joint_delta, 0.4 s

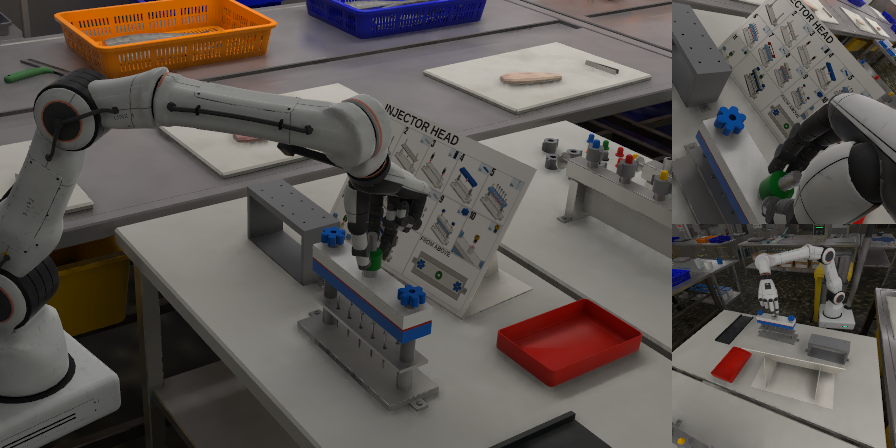R joints 58 18 74 7 96 -110, 478 -407 1059, 0 0 -100, 94 33 0, 24, tips 21 41 176, 33 86 178, 8 88 178, -14 61 80, -31 60 72. Torso joints 383. Base. Camera -518 -1332 1811, 62 63 -46, 72 -69 4

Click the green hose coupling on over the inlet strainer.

R500501496498503501485t503528491i498485495m499486494r500500500l500500500 B500500500
